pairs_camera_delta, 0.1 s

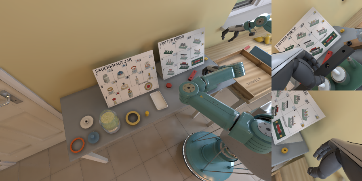R 737 -417 1028, 2 45 89, -79 -54 29, 34, tips 15 22 124, 21 71 126, 4 72 125. L 496 -93 877, 3 51 86, 41 78 -48, 24, tips 14 -25 124, 21 -64 125, 5 -64 125. Base. Camera 846, -4 -54 -84

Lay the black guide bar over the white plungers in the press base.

R: position x=+0 y=+0 z=+0 grip=-1 thumb thumb_x=+0 thumb_y=+0 thumb_z=+0 index index_x=+0 index_y=+1 index_z=+0 middle middle_x=+0 middle_y=+0 middle_z=+0 | L: position x=+0 y=+2 z=+2 rotation rx=-0.2 ry=-0.4 rz=+0.2 grip=-15 thumb thumb_x=+4 thumb_y=-31 thumb_z=-11 index index_x=-1 index_y=+19 index_z=-7 middle middle_x=+0 middle_y=+10 middle_z=-4 | base forward=+0 left=+0 turn_left=+0.0
